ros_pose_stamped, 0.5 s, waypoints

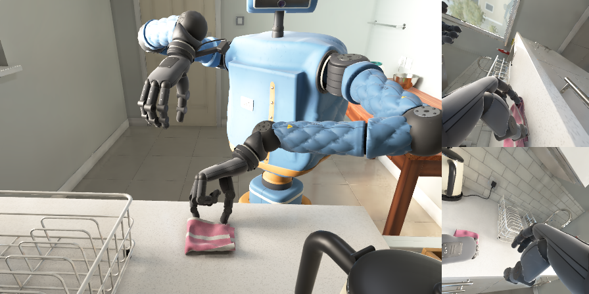R 553 100 1120, 10 6 -99, 95 30 12, 45, tips 17 16 124, 26 77 125, 6 78 125, -15 78 121. L 562 228 934, 49 30 -82, -77 59 -24, 30, tips 15 -10 123, 26 -70 125, 6 -44 75, -13 -40 67. Camera 889 635 1346, -60 -67 -43, -74 67 -1
right_pose: {position: {x: 0.5535, y: 0.0999, z: 1.1197}, orientation: {x: 0.588, y: 0.807, z: 0.056, w: 0.023}}
right_gripper: {position: 0.0446}
right_thumb: {thumb_x: 0.0170, thumb_y: 0.0162, thumb_z: 0.1235}
right_index: {index_x: 0.0263, index_y: 0.0772, index_z: 0.1249}
right_middle: {middle_x: 0.0056, middle_y: 0.0775, middle_z: 0.1246}
right_ring: {ring_x: -0.0153, ring_y: 0.0777, ring_z: 0.1212}
left_pose: {position: {x: 0.5624, y: 0.2283, z: 0.9339}, orientation: {x: -0.453, y: 0.839, z: 0.016, w: 0.300}}
left_gripper: {position: 0.0303}
left_thumb: {thumb_x: 0.0146, thumb_y: -0.0099, thumb_z: 0.1235}
left_index: {index_x: 0.0256, index_y: -0.0696, index_z: 0.1254}
left_middle: {middle_x: 0.0056, middle_y: -0.0438, middle_z: 0.0751}
left_ring: {ring_x: -0.0131, ring_y: -0.0403, ring_z: 0.0670}

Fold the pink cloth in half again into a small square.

right_pose: {position: {x: 0.5535, y: 0.1001, z: 1.1199}, orientation: {x: 0.588, y: 0.807, z: 0.055, w: 0.023}}
right_gripper: {position: 0.0447}
right_thumb: {thumb_x: 0.0169, thumb_y: 0.0163, thumb_z: 0.1235}
right_index: {index_x: 0.0260, index_y: 0.0779, index_z: 0.1249}
right_middle: {middle_x: 0.0056, middle_y: 0.0775, middle_z: 0.1243}
right_ring: {ring_x: -0.0149, ring_y: 0.0779, ring_z: 0.1212}
left_pose: {position: {x: 0.5627, y: 0.2295, z: 0.9287}, orientation: {x: -0.454, y: 0.839, z: 0.012, w: 0.299}}
left_gripper: {position: 0.0274}
left_thumb: {thumb_x: 0.0194, thumb_y: -0.0098, thumb_z: 0.1238}
left_index: {index_x: 0.0246, index_y: -0.0626, index_z: 0.1244}
left_middle: {middle_x: 0.0056, middle_y: -0.0438, middle_z: 0.0752}
left_ring: {ring_x: -0.0132, ring_y: -0.0403, ring_z: 0.0671}
